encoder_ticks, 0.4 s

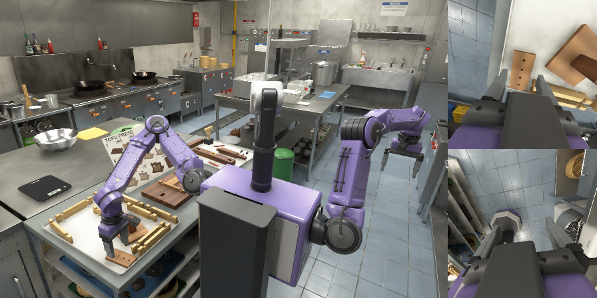R joints 153 -8 -29 77 49 -99 4, 528 -363 298, 0 0 -100, 0 -100 0, 94. L joints 147 55 -131 133 96 -75 -77, -166 441 59, 0 0 -100, 99 14 0, 62. Torso joints 680. Base. Camera -628 -271 805, 78 47 -42, 52 -85 2
3791,1962,1717,2925,2610,919,2094,94,3718,2679,559,3561,3139,1192,1172,62,680,0,0,2048

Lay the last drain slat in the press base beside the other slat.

3791,1963,1717,2923,2610,917,2096,94,3719,2710,590,3555,3176,1211,1149,62,679,0,0,2048
